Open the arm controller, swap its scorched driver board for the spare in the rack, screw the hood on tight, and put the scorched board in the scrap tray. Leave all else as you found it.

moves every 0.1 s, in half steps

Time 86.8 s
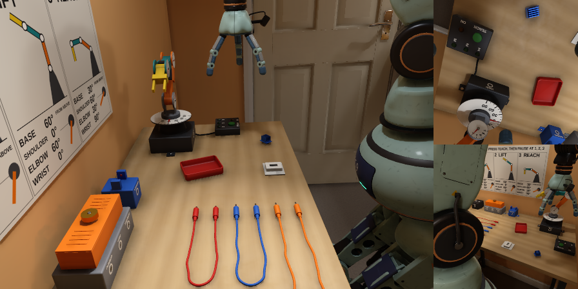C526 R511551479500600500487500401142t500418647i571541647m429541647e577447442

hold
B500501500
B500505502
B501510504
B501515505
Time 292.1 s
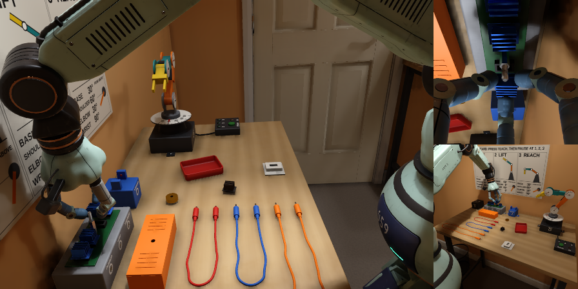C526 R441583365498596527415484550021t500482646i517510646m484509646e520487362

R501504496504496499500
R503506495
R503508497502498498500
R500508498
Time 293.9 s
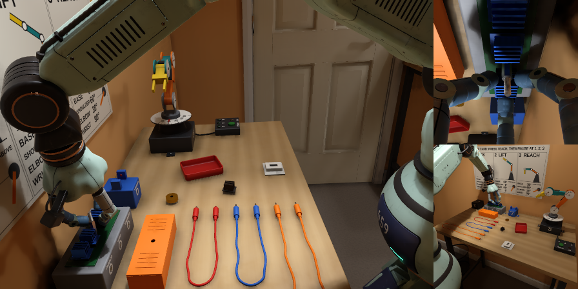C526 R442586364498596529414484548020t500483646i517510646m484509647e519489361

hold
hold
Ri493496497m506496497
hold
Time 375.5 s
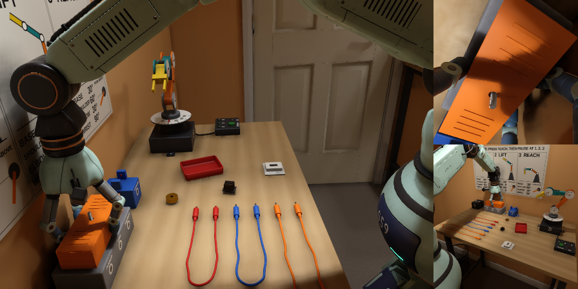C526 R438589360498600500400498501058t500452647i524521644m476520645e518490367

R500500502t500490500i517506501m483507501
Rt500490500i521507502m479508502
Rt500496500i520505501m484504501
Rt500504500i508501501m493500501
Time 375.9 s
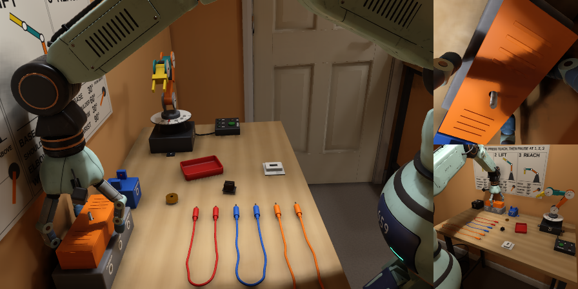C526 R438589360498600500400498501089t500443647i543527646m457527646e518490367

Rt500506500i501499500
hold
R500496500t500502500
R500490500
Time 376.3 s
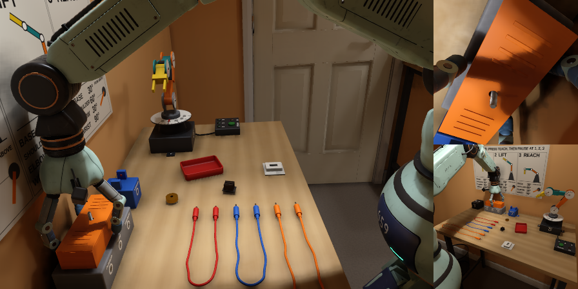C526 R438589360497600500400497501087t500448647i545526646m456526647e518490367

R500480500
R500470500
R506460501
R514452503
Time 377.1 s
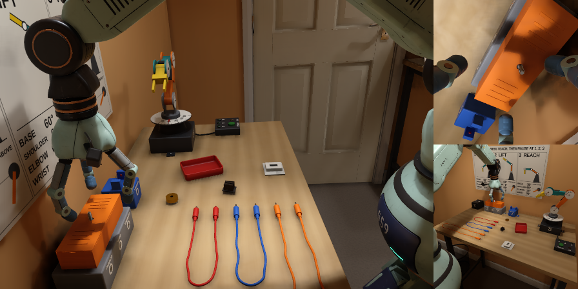C526 R445577365497600500400497500086t500449647i544526646m456526647e526478370

R536498540500494498500
R536500542500494498500
R534502544500494498500
R530508543500494500500
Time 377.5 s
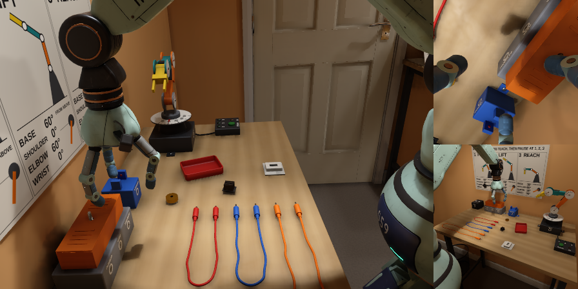C526 R453577374498600500400498496086t500449647i544526646m456526647e530472374

R528512543500494500500
R526514542500494498500
R523516544500494498500
R521518545500494498500
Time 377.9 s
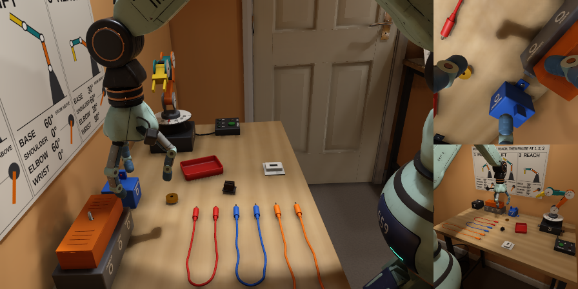C526 R458579383498600500400498491086t500449647i544526646m456526647e532470378

R523522544500494498500
R523524544500494498500
R522528539500494498500
R523532536500494500500
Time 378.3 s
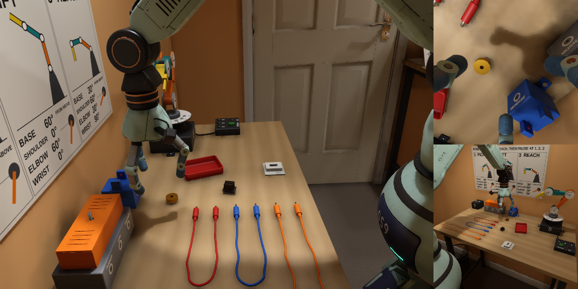C526 R464585393500600500401500486086t500449647i544526646m456526647e532470383

R522536531
R517536526
R512532521
R511528517
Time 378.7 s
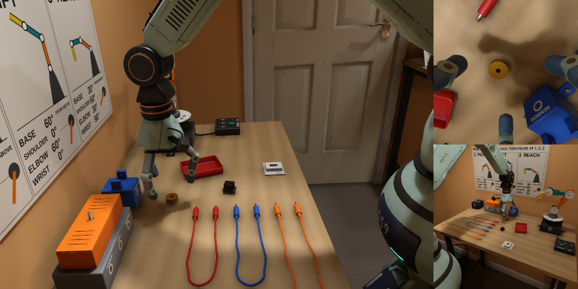C526 R467593399500600500401500485086t500449647i544526646m456526647e531472386

R508522512
R505516507
hold
hold
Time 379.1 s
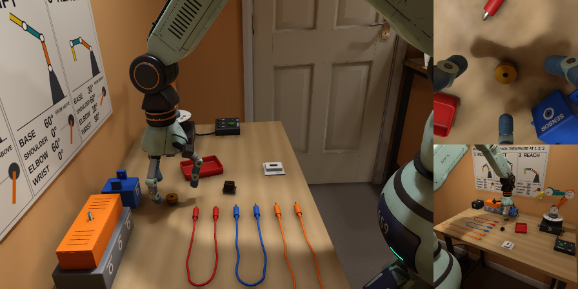C526 R468596401500600500401500485086t500449647i544526646m456526647e530474387

R500500500
Rt500498501i502501501m498501501
Rt500490502i509505502m491505502
Rt500482502i518510502m482510501
Rt500474499i522513500m478513499
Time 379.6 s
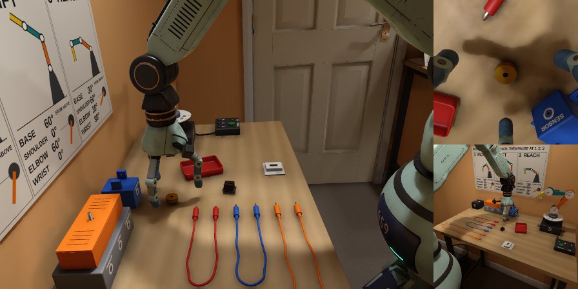C526 R468596401500600500401500485115t500435649i557533649m443533649e530474387

Rt500481498i518510498m482510498
Rt500488498
hold
hold
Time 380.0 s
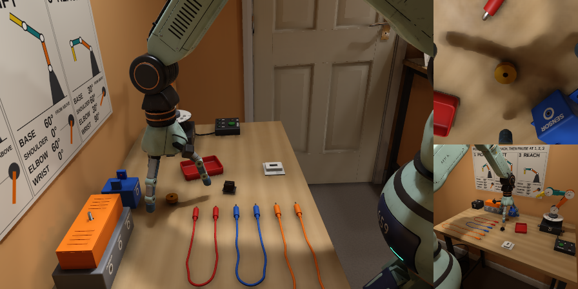C526 R468596401500600500401500485142t500418647i570541647m429541647e530474387

Rt500501500i499500500m501500500
R500502500t500513500i490494500m510494500
R500506502
R500508502t500510499i491495499m509495499
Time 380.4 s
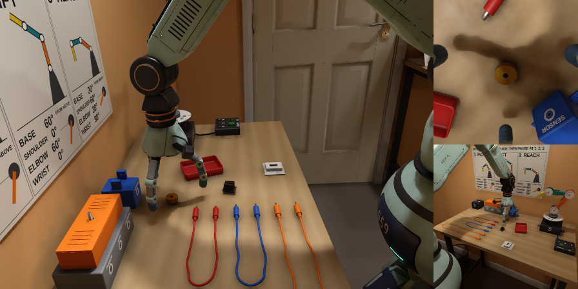C526 R468597401500600500401500485124t500430647i561535647m439535647e530474387

R500510502t500506499i491495499m509495499
R500512500500500498500t500505500i490494500m510495500
R500512500t500505500i489494500m510494500
R500510500t500506500i489494500m511494500
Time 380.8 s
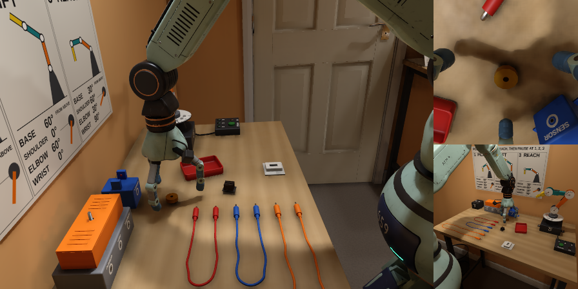C526 R468600401500600500401500485103t500437647i550529647m450529647e528476387

R500510500t500507500i490494500m510494500
R500512502t500508500i489494499m510494500
R500514502t500508500i490494496m510494496
R500512500t500509500i490494492m510494492
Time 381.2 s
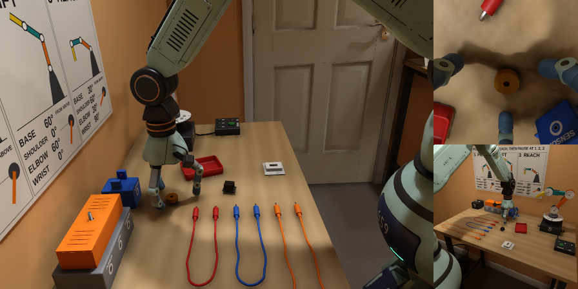C526 R468602402501600500401501485077t500446647i537521644m463522645e527477388

R500508500t500509500i488493488m512493487
R500506500t500510498i490494490m510494490
R500506500t500512493i492495494m508495494
R498506500t500512489i498499498m503498498
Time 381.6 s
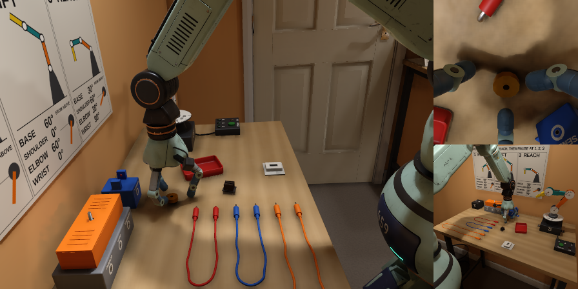C526 R468604402500600500401500485049t500460642i525514633m475515633e527478388

Rt500512488i498499499m503498499
R500504500t500510492
Rt500503501i496498498m504498498
R500504498t500495505i499499500m501500500
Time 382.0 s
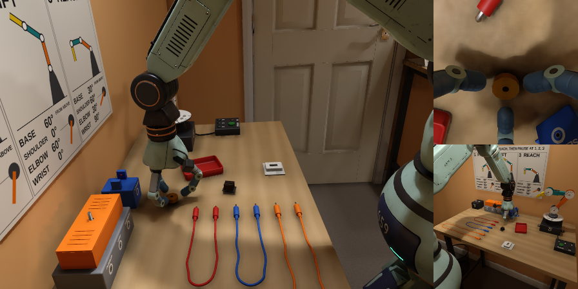C526 R468604402500600500401500485039t500471634i524514632m477513632e526479388

R500504498t500499499
R500504500t500503496m499501501
Rt500505496
R500502502
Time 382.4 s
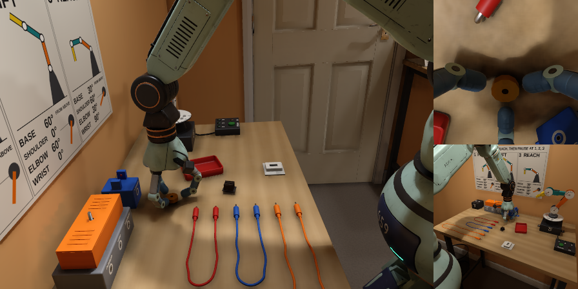C526 R468605402500600500401500485038t500471633i523513632m477514633e526479388

Rt500502500
R502502500
hold
R500500500
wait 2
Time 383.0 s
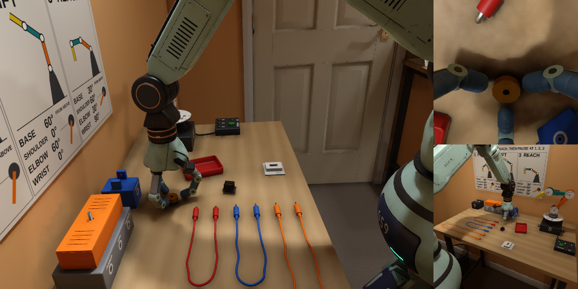C526 R468606402500600500401500485037t500473633i523513632m477514633e526479388

R500502500
R500504500
R500504498
R499504496
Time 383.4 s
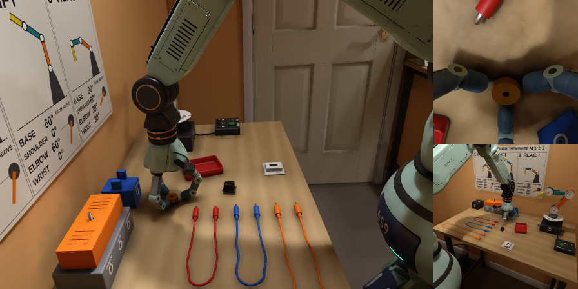C526 R468606402500600500401500485037t500473633i523513632m477514633e525480388

R500504498
R500504500
R500504500
R500504500
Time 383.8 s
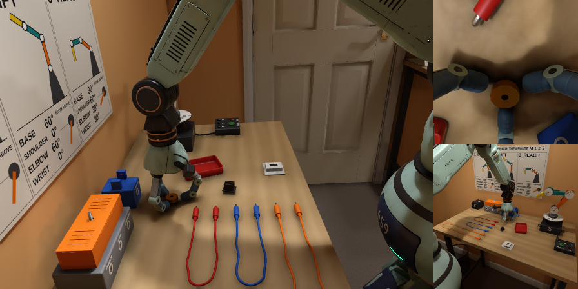C526 R468607401500600500401500485037t500473633i523513632m477514633e525480388

hold
R500502500
R500504500
hold
R500500500
Rm499500500
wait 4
Rt500505500i496498500m504498500
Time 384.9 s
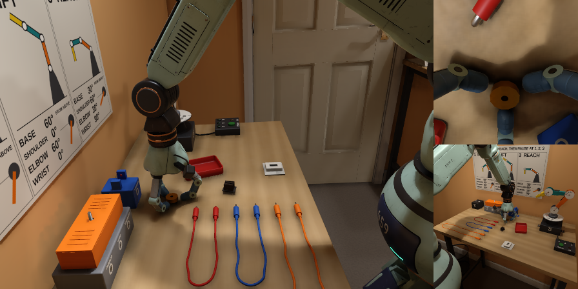C526 R468608401500600500401500485038t500473633i523513632m476513632e525480388

hold
R500502500t500505500i496498500m504498500
Rt500503500i496498500m504498500
R500502500t500503500i496498500m504498500
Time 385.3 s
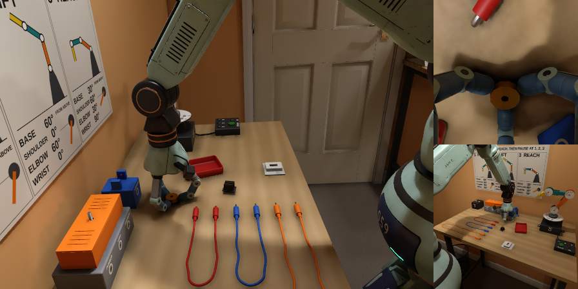C526 R468608401500600500401500485026t500479633i518511632m481511632e525480388

Rt500503500i496498500m504498500
Rt500501500i498499500m504498500
Rt500500499i498499499m502499499
R500504500t500502498i496497497m504498497
hold
Ri496498498
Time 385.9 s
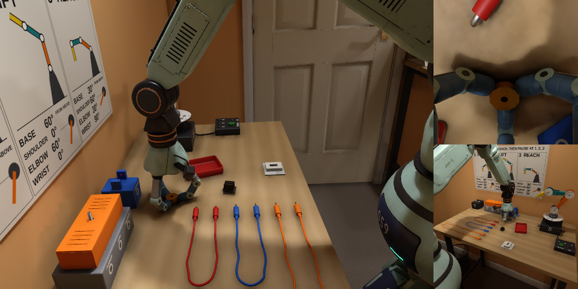C526 R468608401500600500401500485023t500480632i517509632m484510632e525481388

R500500500
hold
R500502500
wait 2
R500498500
R500494500
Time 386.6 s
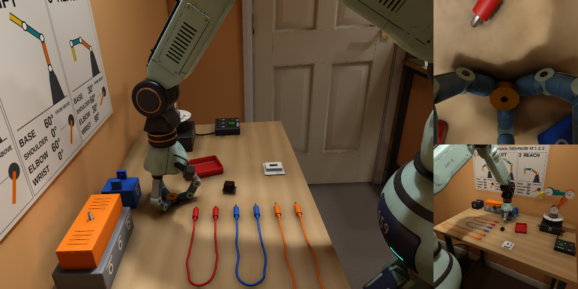C526 R468607401500600500401500485023t500480632i517509632m484510632e525480388

R500488500
R500484500
R500480500
R500480500
